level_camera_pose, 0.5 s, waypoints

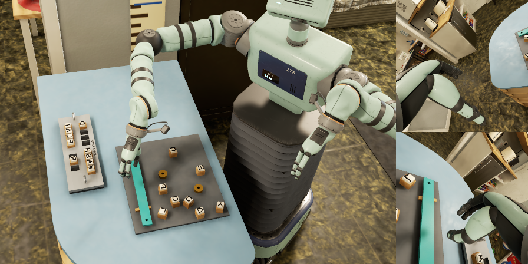R -115 1202 980, 0 100 0, -44 0 -90, 34, tips 13 16 105, 18 62 106, 4 63 105. L 352 973 841, 0 100 0, 63 0 78, 81, tips 13 10 103, 18 -89 104, 3 -90 105. Base. Camera 1308, 5 72 69, 100 -8 0
R471801495500600500456500410034t500500500i500500500m500500500 L588743460500600500563500578081t500500500i500500500m500500500 B500500500

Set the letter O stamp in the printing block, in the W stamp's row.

R492800487500600500510500401034
